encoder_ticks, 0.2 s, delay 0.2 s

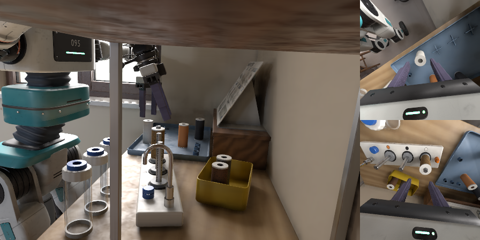R joints 113 14 -106 106 87 -69 79, 466 17 209, 37 10 -93, -25 97 0, 60. L joints 101 84 -102 138 -90 88 -144, 292 316 143, 0 -1 -100, 30 95 -1, 70. Torso joints 380. Base. Camera 707 -806 381, -23 95 -21, 97 24 5
3336,2207,843,3253,3038,1262,2944,60,3194,3008,889,3623,1025,3052,415,70,380,0,0,2048

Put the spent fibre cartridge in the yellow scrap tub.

3308,2180,818,3298,2983,1279,3029,60,3193,3008,888,3623,1022,3050,415,70,381,0,0,2048
